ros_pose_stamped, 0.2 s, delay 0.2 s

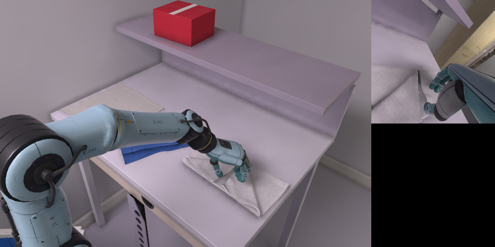R 625 302 57, 9 3 -100, 99 9 9, 37, tips 18 28 148, 25 83 149, 5 83 149, -15 84 145, -33 85 130. Camera 457 -380 788, 3 79 -61, 100 -4 0
pose: {position: {x: 0.6249, y: 0.3024, z: 0.0571}, orientation: {x: 0.675, y: 0.737, z: 0.041, w: 0.025}}
gripper: {position: 0.0370}
thumb: {thumb_x: 0.0179, thumb_y: 0.0282, thumb_z: 0.1478}
index: {index_x: 0.0249, index_y: 0.0828, index_z: 0.1494}
middle: {middle_x: 0.0046, middle_y: 0.0831, middle_z: 0.1492}
ring: {ring_x: -0.0146, ring_y: 0.0836, ring_z: 0.1449}
little: {little_x: -0.0332, little_y: 0.0851, little_z: 0.1301}

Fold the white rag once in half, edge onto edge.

pose: {position: {x: 0.6279, y: 0.2930, z: 0.0576}, orientation: {x: 0.787, y: 0.616, z: 0.023, w: 0.025}}
gripper: {position: 0.0363}
thumb: {thumb_x: 0.0176, thumb_y: 0.0279, thumb_z: 0.1478}
index: {index_x: 0.0249, index_y: 0.0829, index_z: 0.1493}
middle: {middle_x: 0.0046, middle_y: 0.0823, middle_z: 0.1492}
ring: {ring_x: -0.0146, ring_y: 0.0828, ring_z: 0.1449}
little: {little_x: -0.0331, little_y: 0.0846, little_z: 0.1301}
